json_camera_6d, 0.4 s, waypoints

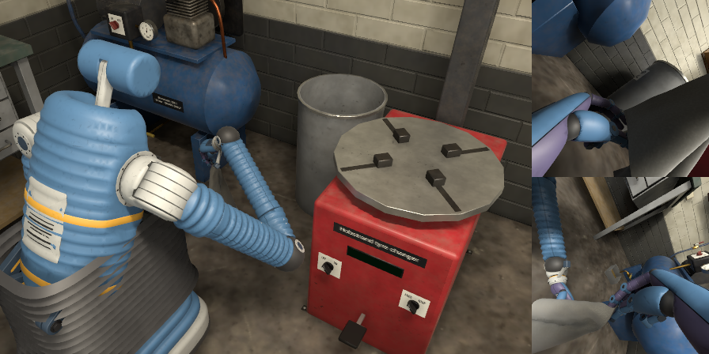R -214 -55 1902, 10 52 85, -89 -34 31, 0, tips 9 38 143, 25 39 142, 7 48 145, -9 36 57. L -186 129 2072, 95 -1 -33, -25 61 -75, 38, tips 15 -15 144, 23 -67 143, 6 -68 143, -9 -31 71. Camera 1584, -1 -78 -62
{"right": {"position": [-0.214, -0.055, 1.902], "rotation": [-0.455, 0.781, -0.429, -0.885, -0.344, 0.313], "gripper": 0.000, "thumb": [0.009, 0.038, 0.143], "index": [0.025, 0.039, 0.142], "middle": [0.007, 0.048, 0.145], "ring": [-0.009, 0.036, 0.057]}, "left": {"position": [-0.186, 0.129, 2.072], "rotation": [-0.207, -0.795, -0.570, -0.253, 0.607, -0.754], "gripper": 0.038, "thumb": [0.015, -0.015, 0.144], "index": [0.023, -0.067, 0.143], "middle": [0.006, -0.068, 0.143], "ring": [-0.009, -0.031, 0.071]}}

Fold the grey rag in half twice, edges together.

{"right": {"position": [-0.214, -0.055, 1.903], "rotation": [-0.454, 0.781, -0.429, -0.886, -0.343, 0.312], "gripper": 0.001, "thumb": [0.018, 0.080, 0.132], "index": [0.016, 0.024, 0.131], "middle": [0.004, 0.023, 0.129], "ring": [-0.009, 0.035, 0.058]}, "left": {"position": [-0.177, 0.129, 2.069], "rotation": [-0.206, -0.795, -0.570, -0.253, 0.606, -0.754], "gripper": 0.038, "thumb": [0.014, -0.014, 0.144], "index": [0.023, -0.068, 0.143], "middle": [0.006, -0.068, 0.143], "ring": [-0.009, -0.031, 0.071]}}
